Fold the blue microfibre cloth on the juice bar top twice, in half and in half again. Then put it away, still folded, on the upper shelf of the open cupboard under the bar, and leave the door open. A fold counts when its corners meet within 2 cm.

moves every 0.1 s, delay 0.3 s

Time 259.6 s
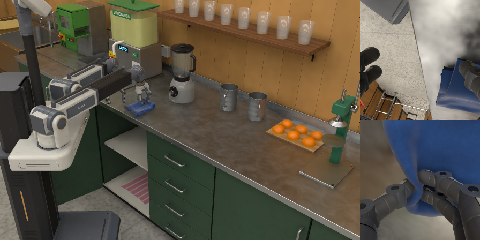C529 R444786818515596524423527442001t500487645i512506645m488504646e422727781 L398784811511586451578523558090t500554645i512447646m488447647e380731819

L502504497
L501501498
hold
hold
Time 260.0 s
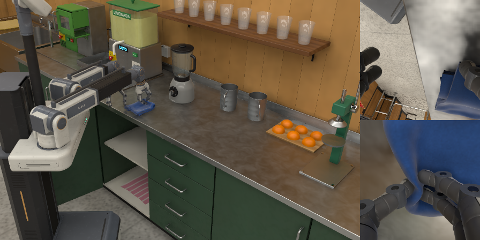C529 R444786818515596524423527442001t500487645i512506645m488504646e422727781 L400787810511586451578523558090t500554645i512447646m488447647e381733818

L500499495499501501500
L500499492
L501499490498501501500
L501499490498501501500
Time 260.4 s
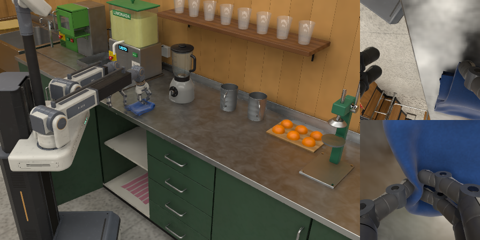C529 R444786818515596524423527442001t500487645i512506645m488504646e422727781 L400787809511586451578523558090t500554645i512447646m488447647e381733817

L502499489498501501500
L502499489498501502500
L502499489498502502500
L503499489
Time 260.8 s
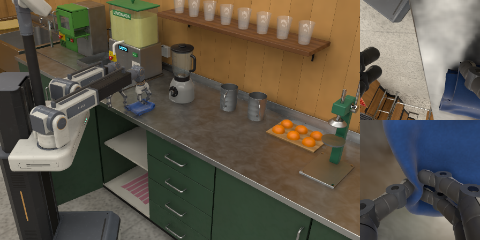C529 R444786818515596524423527442001t500487645i512506645m488504646e422727781 L400787806510586449579524556090t500555645i512447646m488447647e382733816

L504499490498501501500t500499500
L504499492498501501500
L502499495498501501500
Lt500501501
